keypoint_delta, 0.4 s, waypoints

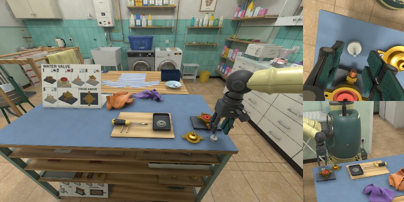R 316 393 373, 0 100 0, -100 0 8, 43. Camera 474, 0 55 84, 100 0 0

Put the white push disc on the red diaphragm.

R499510498501501499501501499
